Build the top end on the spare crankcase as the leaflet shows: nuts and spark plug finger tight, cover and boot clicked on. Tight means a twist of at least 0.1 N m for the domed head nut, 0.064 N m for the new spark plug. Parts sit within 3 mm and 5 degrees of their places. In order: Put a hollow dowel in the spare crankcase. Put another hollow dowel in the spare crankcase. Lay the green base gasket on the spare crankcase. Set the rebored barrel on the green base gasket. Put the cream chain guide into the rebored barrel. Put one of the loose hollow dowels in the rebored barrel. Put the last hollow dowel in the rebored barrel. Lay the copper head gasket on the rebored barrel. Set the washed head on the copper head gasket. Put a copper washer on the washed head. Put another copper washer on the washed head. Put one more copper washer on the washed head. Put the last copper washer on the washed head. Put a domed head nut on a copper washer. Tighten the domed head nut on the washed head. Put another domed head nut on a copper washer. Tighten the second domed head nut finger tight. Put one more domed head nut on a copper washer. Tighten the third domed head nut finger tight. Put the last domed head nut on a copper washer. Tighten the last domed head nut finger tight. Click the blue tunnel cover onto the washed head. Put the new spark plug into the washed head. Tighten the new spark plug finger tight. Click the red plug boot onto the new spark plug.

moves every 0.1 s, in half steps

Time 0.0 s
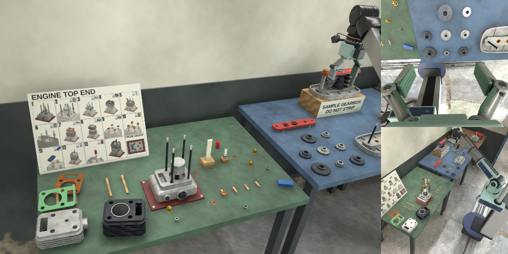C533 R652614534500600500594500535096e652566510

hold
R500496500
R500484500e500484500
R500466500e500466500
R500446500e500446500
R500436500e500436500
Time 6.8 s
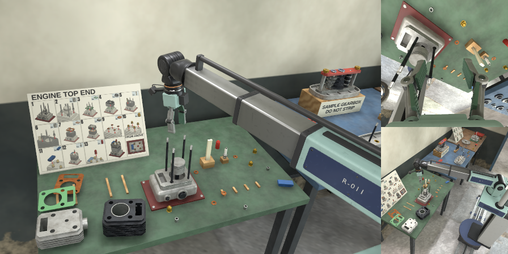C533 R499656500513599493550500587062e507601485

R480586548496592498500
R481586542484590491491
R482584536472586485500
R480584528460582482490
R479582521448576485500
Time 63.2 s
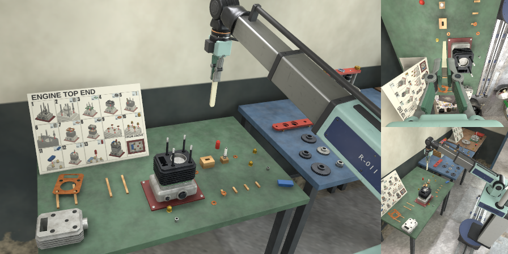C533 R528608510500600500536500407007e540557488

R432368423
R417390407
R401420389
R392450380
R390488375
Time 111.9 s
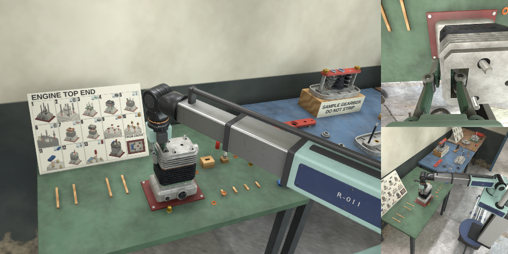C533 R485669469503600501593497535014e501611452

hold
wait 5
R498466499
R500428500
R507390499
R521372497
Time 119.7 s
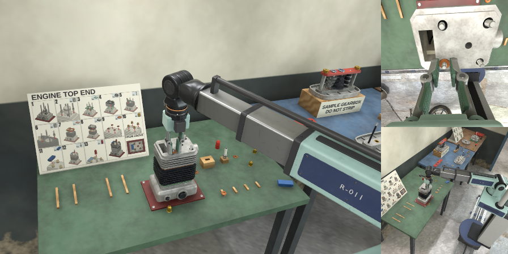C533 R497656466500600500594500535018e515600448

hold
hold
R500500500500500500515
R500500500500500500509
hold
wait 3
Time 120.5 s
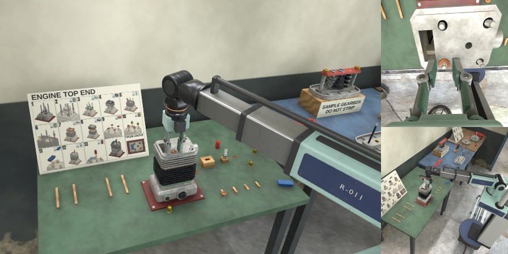C533 R497656466500600500594500535027e515600448

R510468502
R529440504
R575434510
R617454514
R647496519
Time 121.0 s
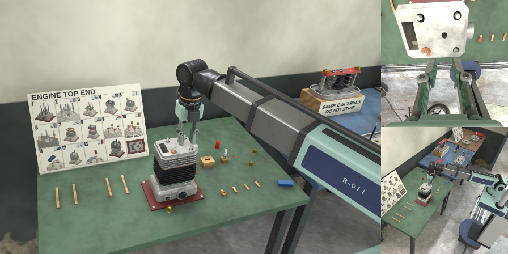C533 R510647467500600500594500535027e524593449

R655530518
R646570518
R629598515
R606624513
R585640510
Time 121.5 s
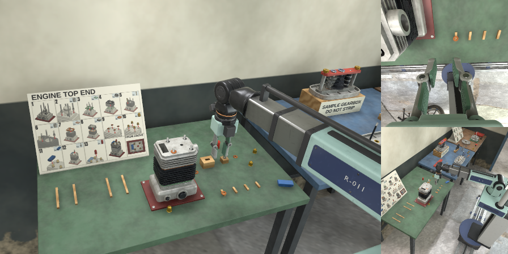C533 R537664471499600500594501535027e550604450

R562652509
R546660506
R530656503
R517642501
R509596500
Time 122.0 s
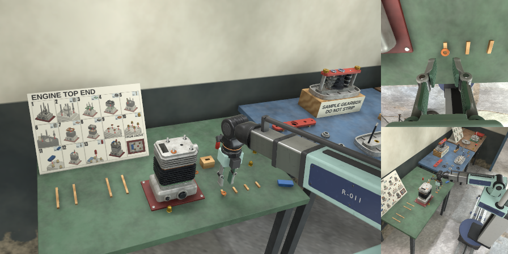C533 R545693472500600500594500535027e558631451

R503550499
hold
hold
hold
R500518500
R500536500
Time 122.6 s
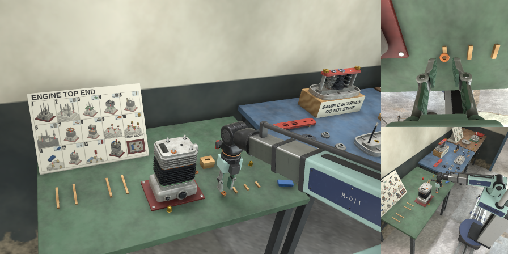C533 R545700472500600500594500535027e558637451

R500542500
R500532500
R500518500
hold
hold
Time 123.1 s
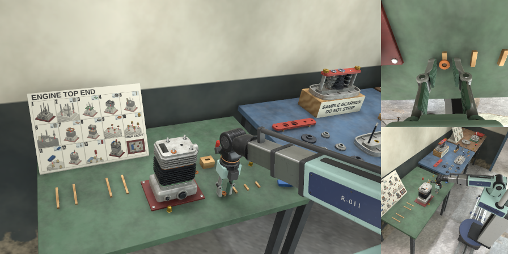C533 R545706472500600500594500535027e558642451

R500500500500500500486
hold
hold
hold
hold
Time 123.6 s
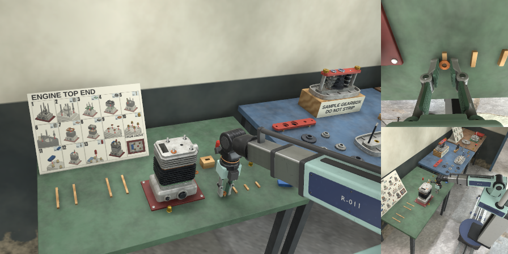C533 R545706472500600500594500535019e558642451

R500500500500500500493
hold
R500500500500500500504
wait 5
R497456501
R494412499
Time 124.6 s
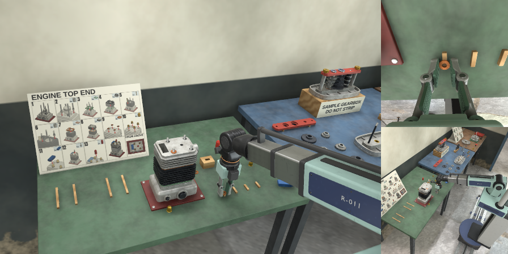C533 R545705472500600500594500535018e558641451

R483368499
R472348498
R459340499
R445340499
R430346499
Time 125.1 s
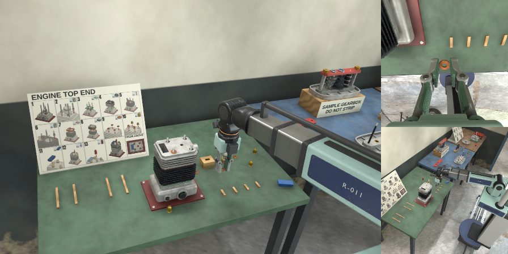C533 R539675472500600500594500535018e553616450

R415354499
R395368498
R384388500
R388442499
R408496500
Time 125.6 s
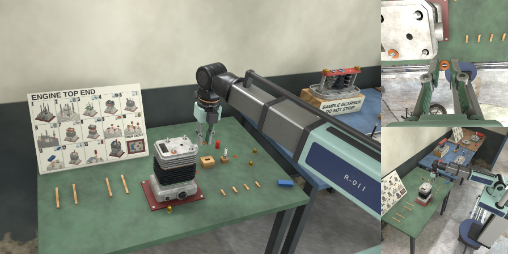C533 R519650471500600500594500535018e534594452

R441522499
hold
hold
R498500499
hold
hold
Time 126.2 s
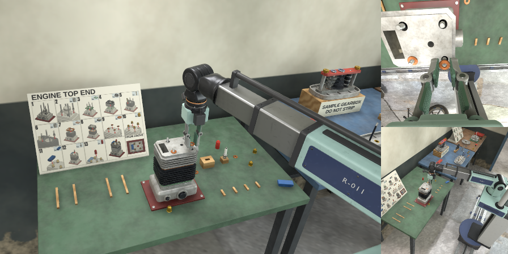C533 R511652471500600500594500535018e528597452

R500502500
R500504500
R500510500
R500514500
R500518500
R500520500
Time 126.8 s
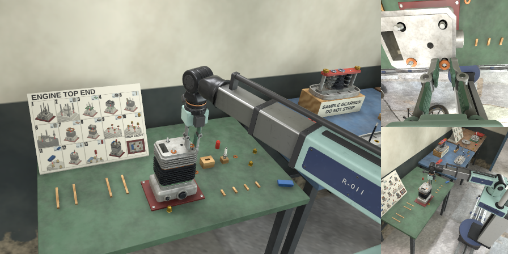C533 R511654471500600500594500535018e528599452

hold
hold
hold
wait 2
R500500500500500500514
R500500500500500500509
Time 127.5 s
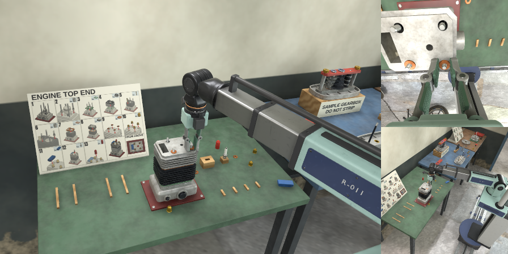C533 R511656471500600500594500535018e528600452

hold
hold
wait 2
R512474512
R528452530
R558456566
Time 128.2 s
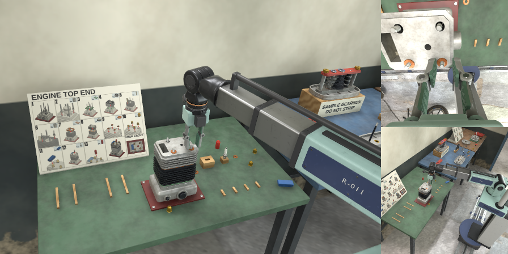C533 R513653473500600500594500535028e529597454

R586480596
R607512617
R616532626
R615546625
R614558622
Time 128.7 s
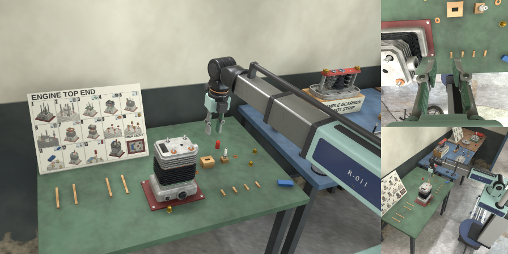C533 R533654495499600500594501535028e546598474

R608570620
R606584614
R600596609
R593610600
R581626588
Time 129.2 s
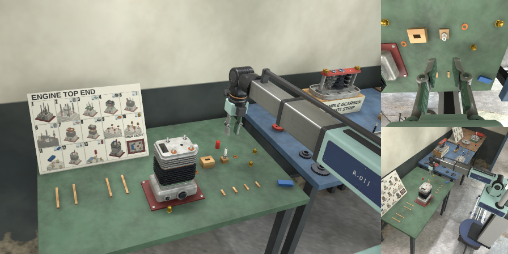C533 R553669517499600500594501535028e564614496

R566640572
R547644550
R530634531
R515594516
hold
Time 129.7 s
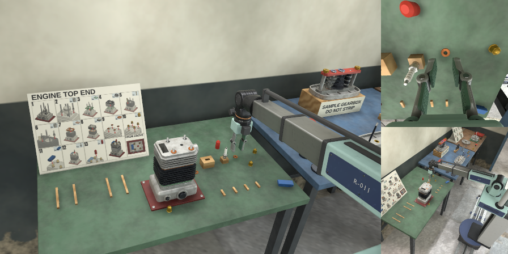C533 R564697529500600500594500535028e572638506

hold
hold
R500500500
hold
R500510500
R499528502
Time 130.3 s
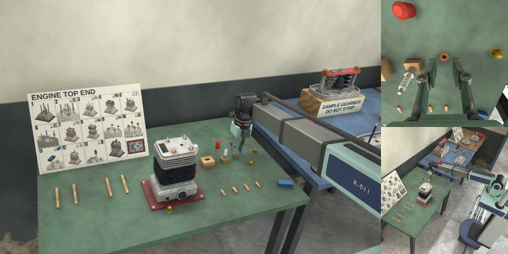C533 R565701530500600500594500535028e572640506

R499540502
R499538502
R500526500
hold
hold
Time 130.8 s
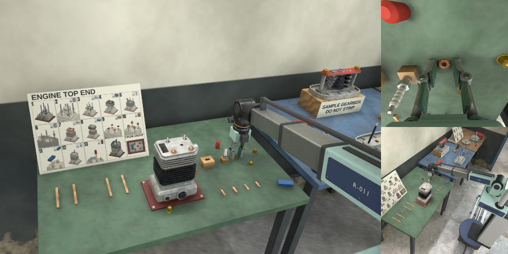C533 R564708530500600500594500535028e572645507

R500502500500500500490
R500502500500500500490
R500502500500500500490
R500502500500500500495
hold
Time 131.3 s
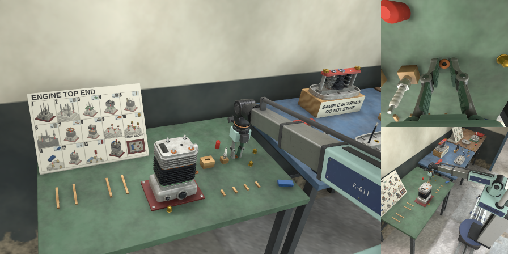C533 R565708530500600500594500535019e572645507

R500502500500500500492
hold
hold
R495462498500500500504
R488418492
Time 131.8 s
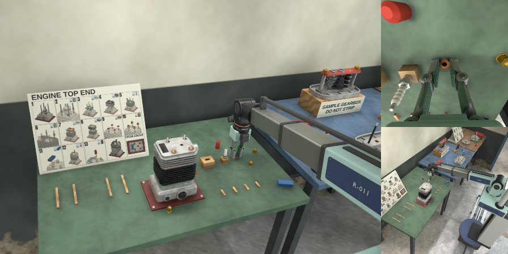C533 R564705530500600500594500535018e572644507

R474376479
R459360468
R439360455
R425366444
R412378433
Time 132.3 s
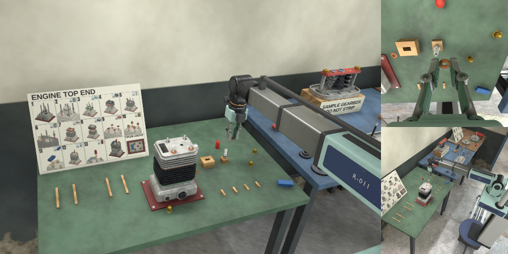C533 R554677522500600501594500535018e564620500

R402388425
R394400419
R387410415
R382422411
R379432409
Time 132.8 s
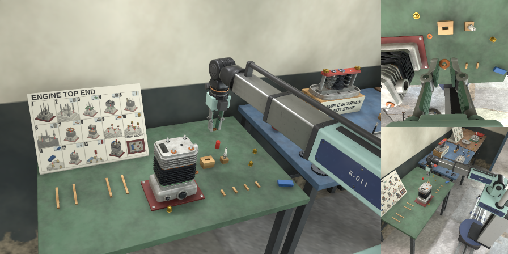C533 R531657505500600501594500535018e545602484

R376444406
R376456406
R389478416
R407498429
R441508456
